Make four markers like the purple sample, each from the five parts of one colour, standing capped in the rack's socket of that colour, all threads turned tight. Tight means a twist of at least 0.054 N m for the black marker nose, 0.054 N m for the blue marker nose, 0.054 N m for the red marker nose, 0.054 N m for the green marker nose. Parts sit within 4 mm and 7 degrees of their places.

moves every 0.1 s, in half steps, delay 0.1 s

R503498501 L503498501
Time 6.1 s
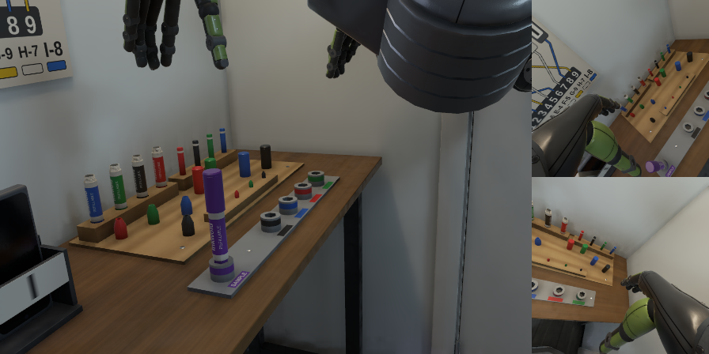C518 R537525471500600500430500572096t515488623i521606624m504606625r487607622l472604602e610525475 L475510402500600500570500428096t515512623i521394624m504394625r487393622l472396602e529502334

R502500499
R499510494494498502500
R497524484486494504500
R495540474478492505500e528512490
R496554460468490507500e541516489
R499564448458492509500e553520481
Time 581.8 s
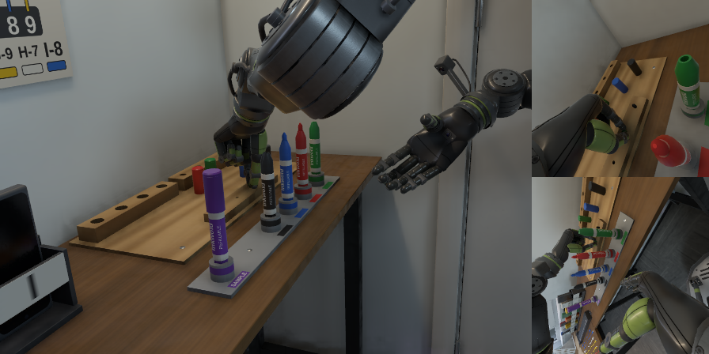C518 R548551439433492426451579537096t515488623i521606624m504606625r487607622l472604602e668527452 L488568463500600500544500410000t515462624i516445626m506456564r490459557l479459552e510509366

hold
L501496502m500500499r500499499l500499499
L501494502
L501490502t501492498i501508498r500498499
L501486502t501495498i501505499m500500501r500499501l500501501
L503482501m500501503r500500502l501501502
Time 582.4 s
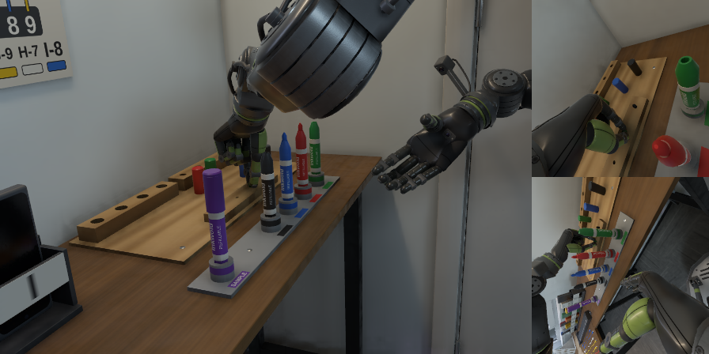C518 R548551439433492426451579537096t515488623i521606624m504606625r487607622l472604602e668527452 L488567463500600500544500410000t515462624i516445626m506455563r490458556l478458551e510508366

L504478500r500501503l501501503
L502474499m500501503
L502474499
L502482499
hold
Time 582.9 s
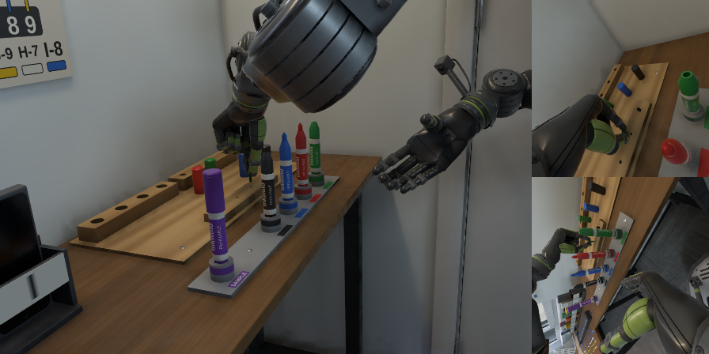C518 R548551439433492426451579537096t515488623i521606624m504606625r487607622l472604602e668527452 L488562462500600500544500410000t515463624i516445626m506456567r490458559l479459554e508507365

hold
Lm500500501r500501501l500501501
L503496501
L503486501500498500500
L501474502500492500500
L501464502500490500500
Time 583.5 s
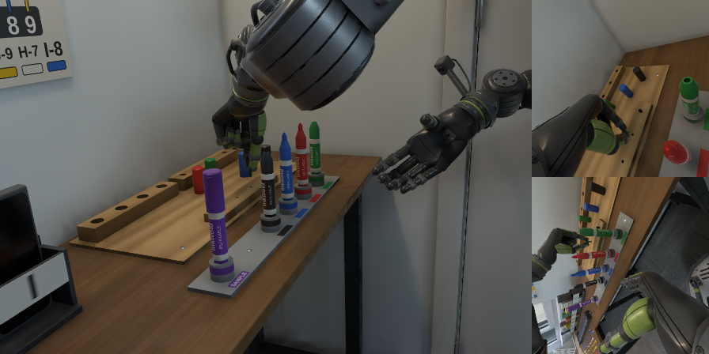C518 R548551439433492426451579537096t515488623i521606624m504606625r487607622l472604602e668527452 L488558462500600500546500411000t515463624i516445626m506456568r490459560l479460555e508506365

L503460501500488500500
L503456501500486500500
L504452505500486500500
L511450506500484500500
L521450508500482500500
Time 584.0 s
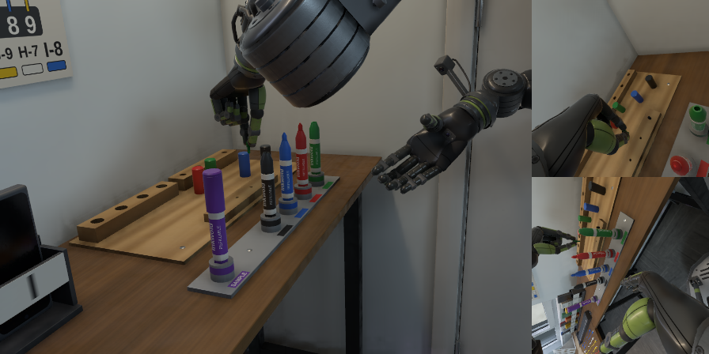C518 R548551439433492426451579537096t515488623i521606624m504606625r487607622l472604602e668527452 L488548463500600500556500417000t515463624i516445626m506456568r490459560l479460555e507506366

L533454512498482501500
L543458514498484501500
L548464514500484500500
L549470513500482500500t501494499i501506498
L550478515498482501500m500500499r500499499l500499499
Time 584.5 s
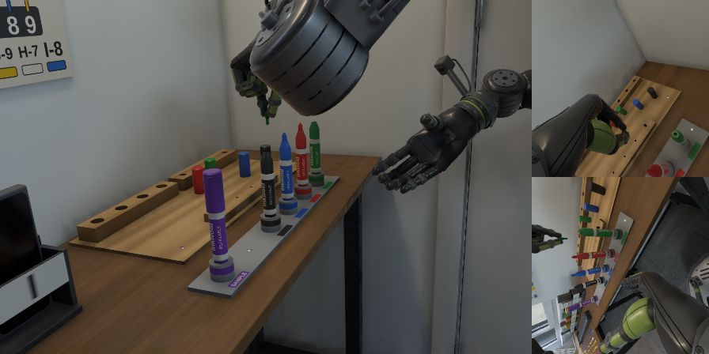C518 R548551439433492426451579537096t515488623i521606624m504606625r487607622l472604602e668527452 L499536466500600501571500429000t515463624i516445626m506456568r490459560l479460555e509510375

L550482515500484500500t501493498
L551488517500484500500t500494498i500505498
L549496518498484501500
L546502515498486501500t500495498r500500501l501500501
L540506511500488500500m500500501
